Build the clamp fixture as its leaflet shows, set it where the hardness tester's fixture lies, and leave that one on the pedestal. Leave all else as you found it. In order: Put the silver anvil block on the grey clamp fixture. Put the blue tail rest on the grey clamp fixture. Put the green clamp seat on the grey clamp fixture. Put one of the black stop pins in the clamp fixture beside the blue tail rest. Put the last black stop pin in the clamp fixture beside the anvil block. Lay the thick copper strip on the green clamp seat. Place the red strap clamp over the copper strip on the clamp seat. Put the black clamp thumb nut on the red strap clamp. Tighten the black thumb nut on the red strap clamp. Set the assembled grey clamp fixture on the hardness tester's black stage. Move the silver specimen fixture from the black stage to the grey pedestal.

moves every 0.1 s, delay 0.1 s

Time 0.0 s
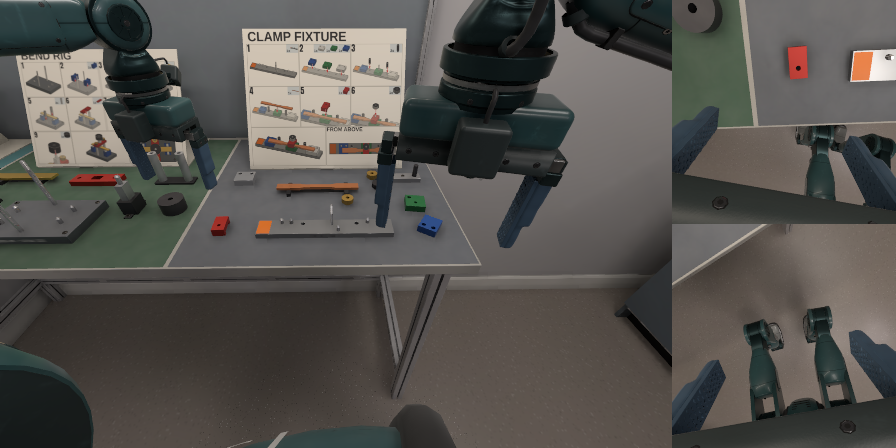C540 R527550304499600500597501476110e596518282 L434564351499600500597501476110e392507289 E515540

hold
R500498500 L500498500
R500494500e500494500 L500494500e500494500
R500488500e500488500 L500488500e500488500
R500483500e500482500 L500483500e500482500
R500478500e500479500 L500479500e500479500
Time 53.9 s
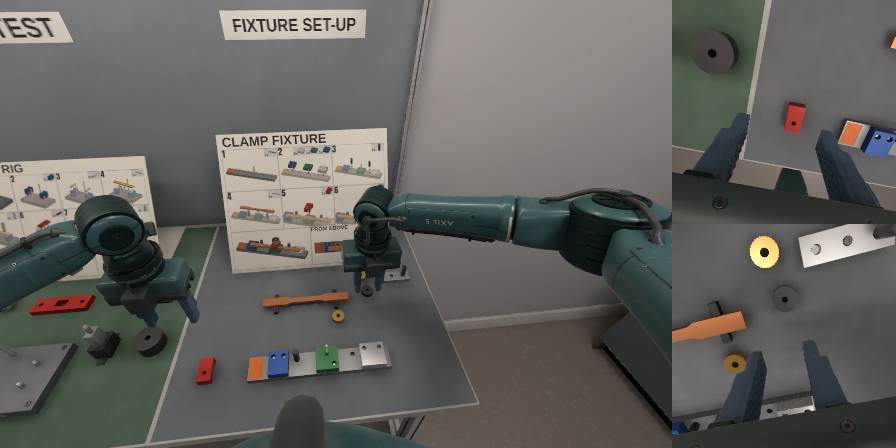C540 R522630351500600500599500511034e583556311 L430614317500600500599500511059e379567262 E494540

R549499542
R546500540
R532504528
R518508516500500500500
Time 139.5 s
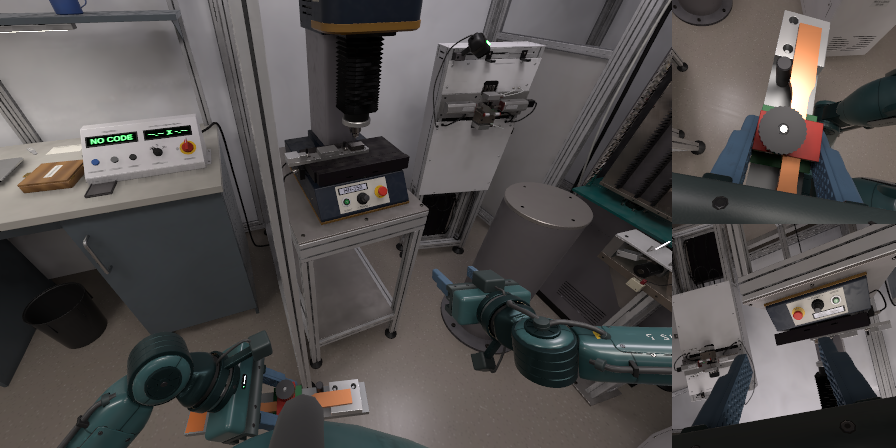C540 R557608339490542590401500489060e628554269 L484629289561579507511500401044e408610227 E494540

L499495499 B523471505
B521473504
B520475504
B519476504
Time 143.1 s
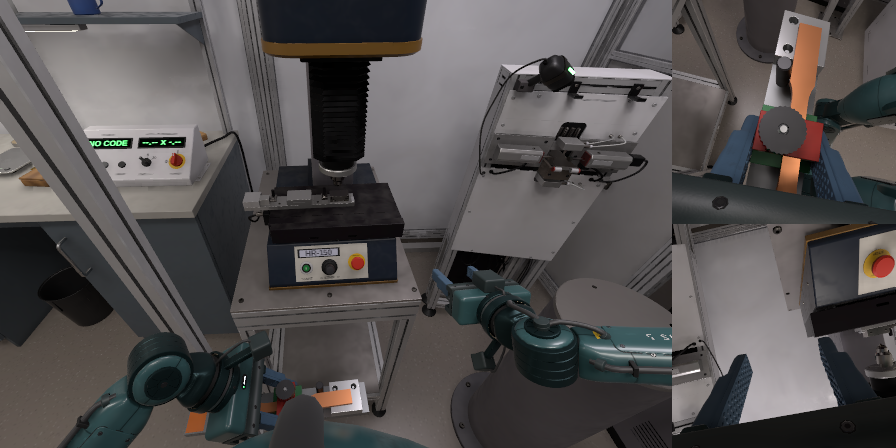C540 R557608339490542590401500489060e627554266 L484629289561579507511500401044e406610227 E494540

B529465526
B527467524
B526468522
B523471520
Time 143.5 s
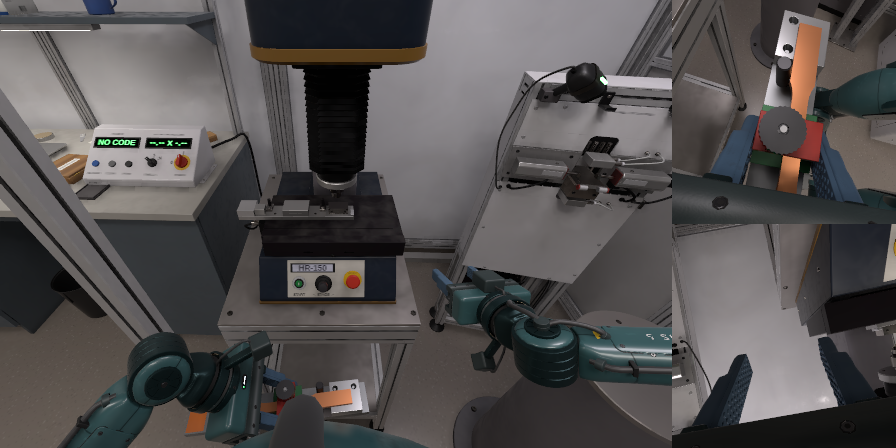C540 R557608339490542590401500489060e627554266 L484629289561579507511500401044e407610227 E494540

B520474518
B518478517
B515481514
B513484511
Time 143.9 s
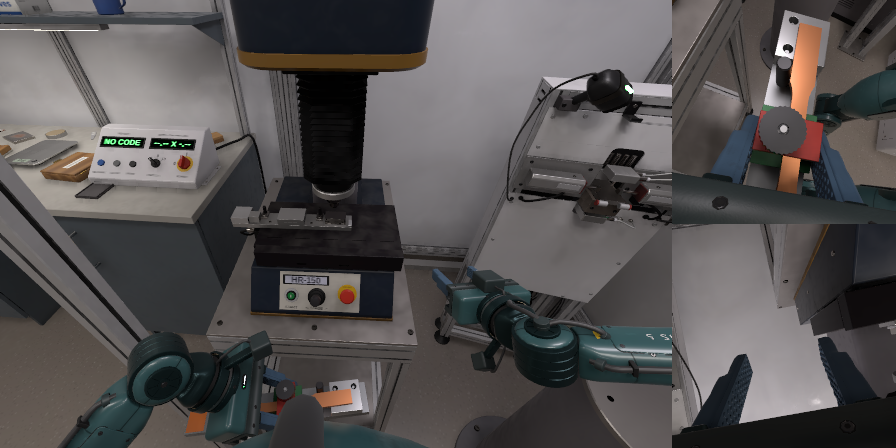C540 R557608339490542590401500489060e628554269 L484629289561579507511500401044e408610228 E494540

B509488508
B506492506
B503496503
hold
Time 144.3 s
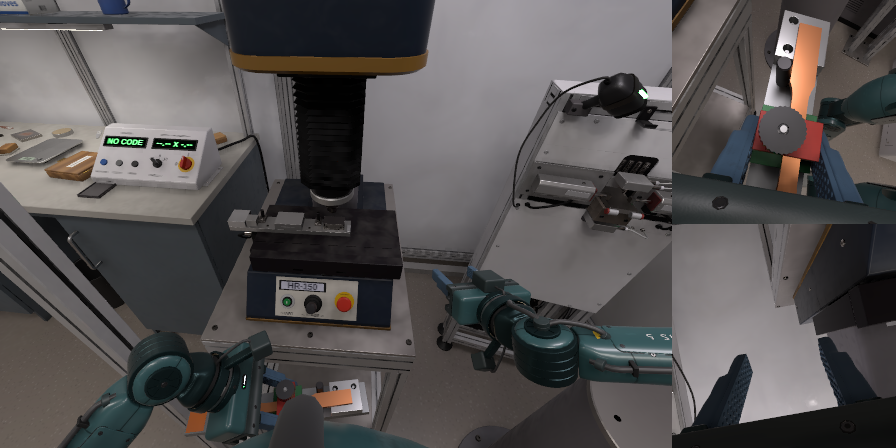C540 R557608339490542590401500489060e628554269 L484629289561579507511500401044e408610227 E494540

hold
R499499499500500500521
R492498500500501500500
R481497503
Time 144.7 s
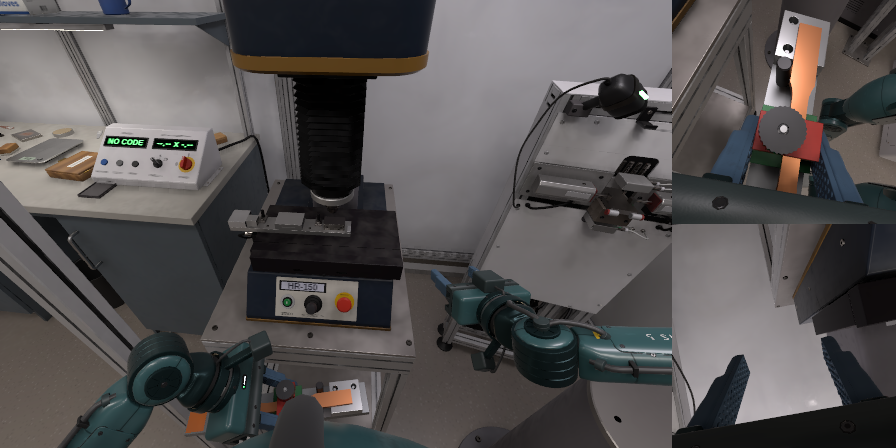C540 R556607339490542590401500489069e628554269 L484629289561579507511500401044e408610228 E494540

R463494506500503500500
R448491508500505500500
R438490508500505500500
R435490508500505500500e436524556
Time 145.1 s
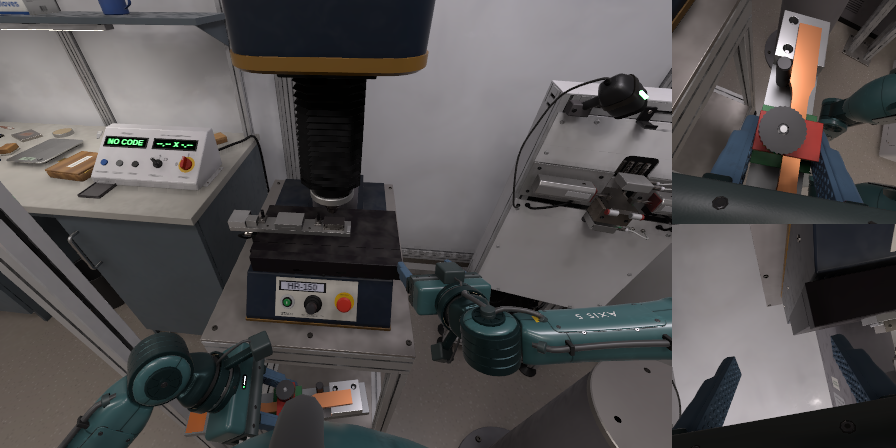C540 R536604342495542591400500495081e612564289 L484629288561579507511500401044e408610228 E494540

R434489508500506500500e429520550
R434489508500506500500e425516541
R434490509500505500500
R434490512500505500500
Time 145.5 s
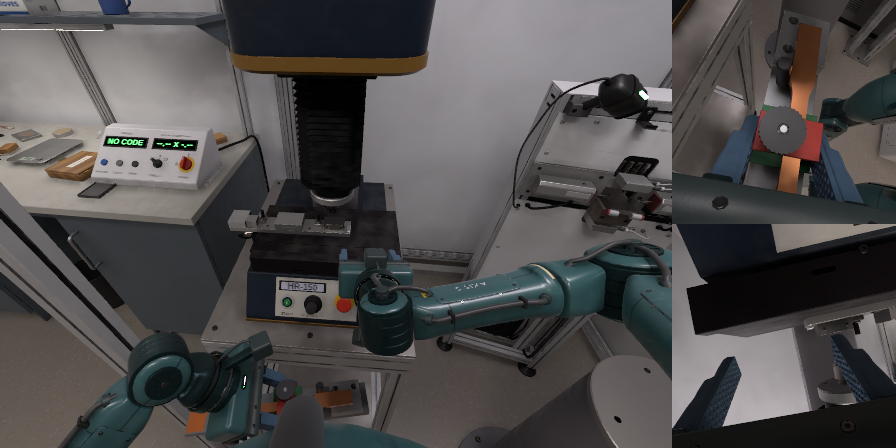C540 R509600346503542591400500503081e582571307 L484629289561579507511500401044e408610228 E494540

R436493518500504500500
R438497524
R443501530500501501500
R450503532500500501500
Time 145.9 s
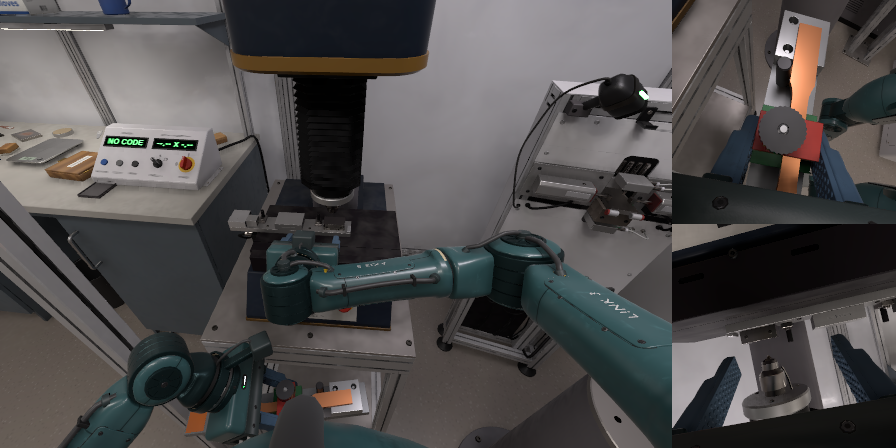C540 R486599353507542590400501508081e561572310 L484629289561579507511500401044e408610228 E494540

R463503526
R477502518
R490501509 L499495499
R497500503
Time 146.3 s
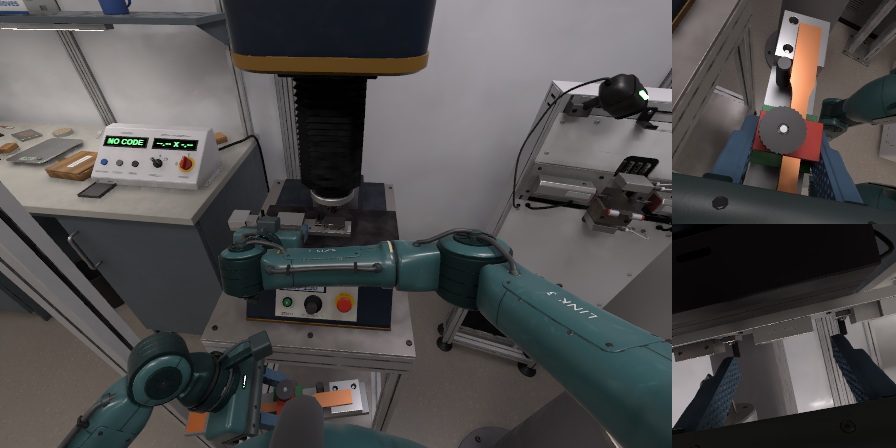C540 R472600363508542590400500508081e544571310 L484629289561579507511500401044e408610228 E494540

hold
hold
R503505506500499500500
R505510514
R505511522500499500500
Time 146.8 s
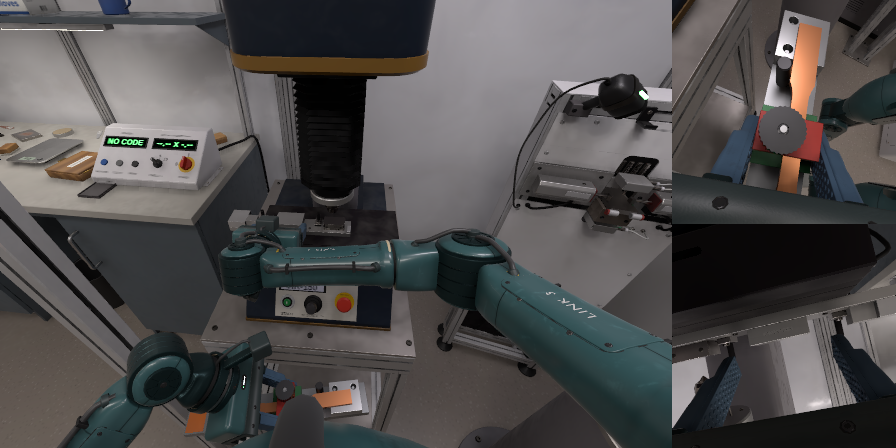C540 R473601365506542590400500507081e544571310 L484629289561579507511500401044e408610228 E494540

R503509525
R502506524
R502505519
R501502511
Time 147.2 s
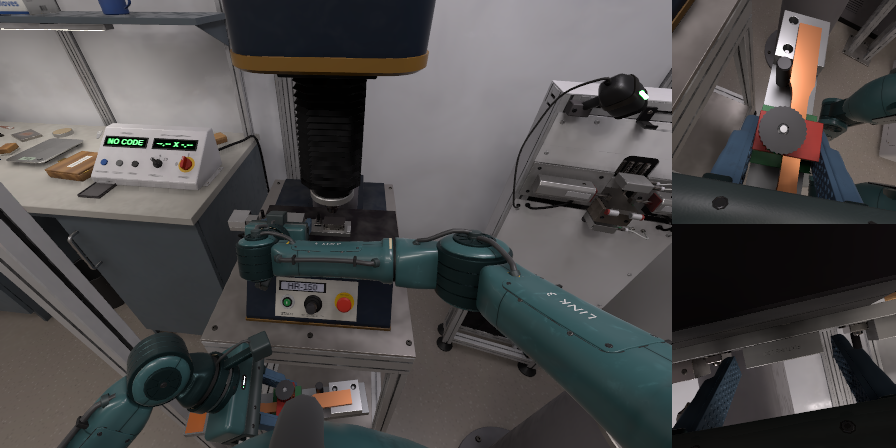C540 R474605375506542590400500506081e544571309 L484629288561579507511500401044e408610227 E494540

hold
hold
R500500499501500500460
R500500500501500500460
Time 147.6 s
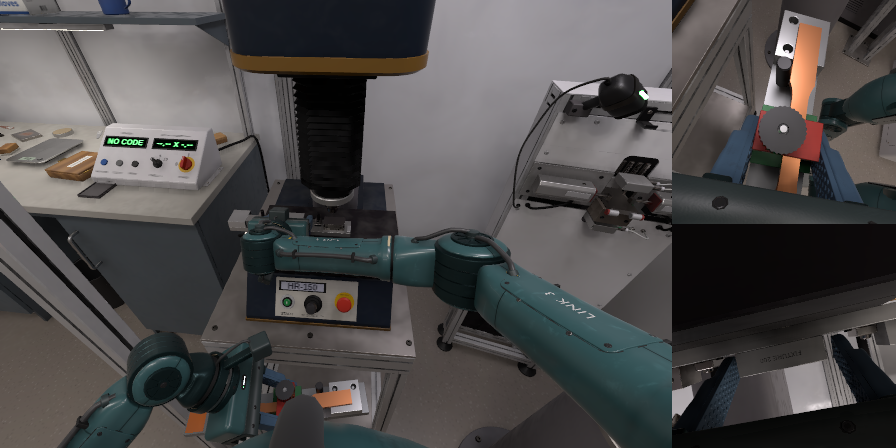C540 R474605377506542590400500506081e543571309 L484629288561579507511500401044e408610227 E494540

R500500499500500500460
R500499499500500500460
R501499499500500500460
R501499499500500500490
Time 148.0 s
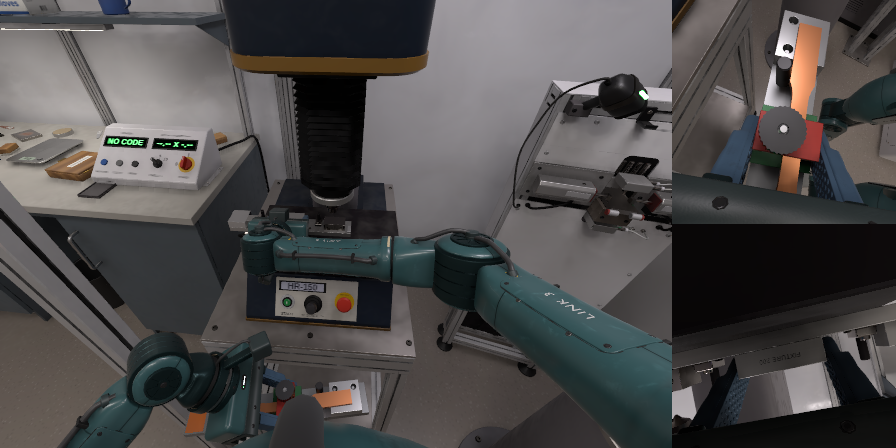C540 R474606377506542591400500506062e543571309 L484629288561579507511500401044e408610227 E494540

R500499499500500500490
R500499500500500500490
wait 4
R500496497
R500493494
R499491486
R499491478
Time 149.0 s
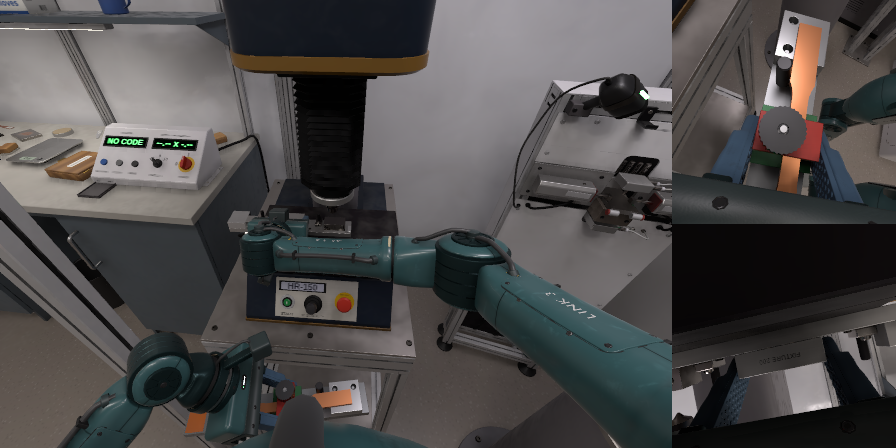C540 R474605375506543590400501506062e544571309 L484629288561579507511500401044e408610227 E494540

R501492470
R507493467
R521493468
R536492470501501500500e535500503
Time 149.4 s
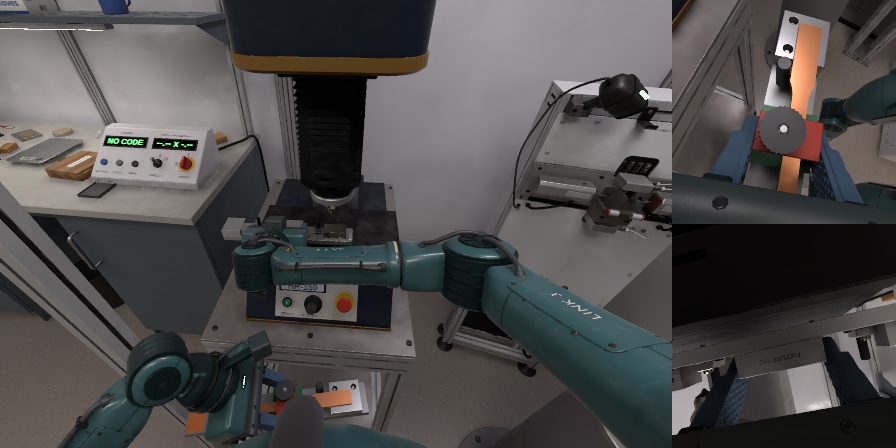C540 R476602363505543590400500506062e550572310 L484629288561579507511500401044e408610227 E494540

R548492475
R553492479501502500500
R557494484
R558494487501502500500
